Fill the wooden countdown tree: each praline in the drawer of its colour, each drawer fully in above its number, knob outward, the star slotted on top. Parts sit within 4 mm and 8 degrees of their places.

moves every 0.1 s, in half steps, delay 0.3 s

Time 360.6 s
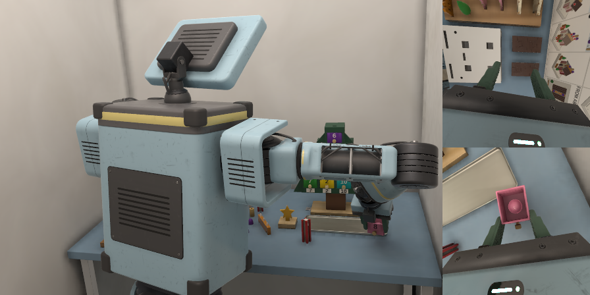C517 R610671585524588540586500449049e603590493 L468644654472595513544501590062e410585669

R456436561500488500500
R455436562500488500500e507470554
R454436561500488500500
R455438562500488500500
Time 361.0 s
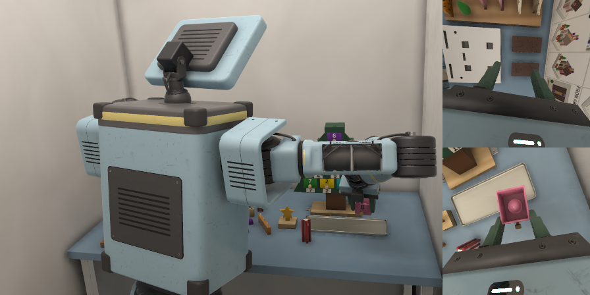C517 R601658597521589542590500456049e605587501 L468644654472595513544501590062e410585669

R457444564501486501500
R457446564503486500500
R456446561501488499500
R458448556500490500500e490466560
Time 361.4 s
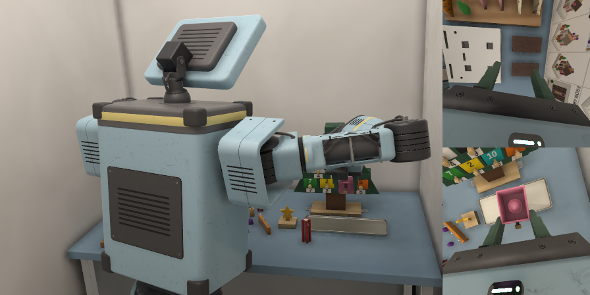C517 R592645610516588544594500465049e606581514 L468644654472595513544501590062e410584668

R466452553500492500500
R480466553500494500500
R492480553500494500500
R500492547
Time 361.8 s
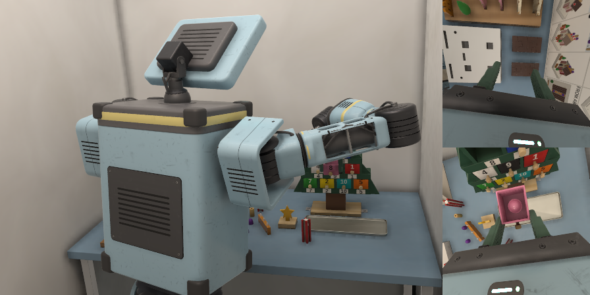C517 R583634623513588545596500473049e604574526 L468644654472595513544501590062e410584668

R505498538
R506500528
R506500522
R505500513
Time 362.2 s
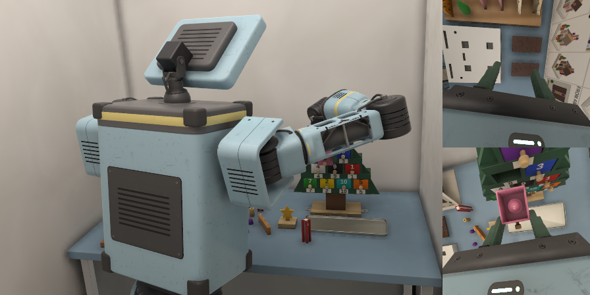C517 R583631633512588545597500475049e602573535 L468644654472595513544501590062e410584668

hold
hold
hold
R501502501
